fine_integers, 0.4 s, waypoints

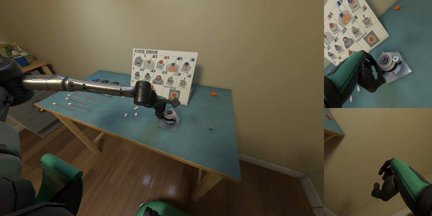R 453 -437 133, 62 -33 -71, 78 23 58, 15, tips 17 26 107, 17 68 108, 6 43 74, -10 40 66, -21 39 60. L 472 192 64, 0 1 -100, -100 -3 0, 3, tips 23 -34 106, 18 -60 108, 7 -45 63, -10 -43 56, -22 -42 51. Base. Head 22 36. Camera 135 34 451, 67 30 -68, 37 -93 -5
45255,-43725,13264,15769,17717,2239,1467,1676,2609,10672,1708,6817,10769,642,4335,7406,-976,4005,6624,-2104,3949,5992,47189,19150,6409,-22503,21793,89,281,2294,-3437,10608,1798,-5981,10848,663,-4456,6303,-1014,-4262,5561,-2203,-4166,5068,0,0,0,3839,6270

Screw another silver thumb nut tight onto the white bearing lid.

45353,-43789,13176,15779,17729,2238,1443,1669,2647,10671,1705,6766,10761,643,4373,7348,-980,3998,6615,-2082,3951,6004,47446,18962,6311,-22995,21225,216,662,2380,-3143,10674,1793,-6308,10875,665,-4458,6293,-1065,-4215,5566,-2162,-4167,5062,7,-11,-8,3832,6270
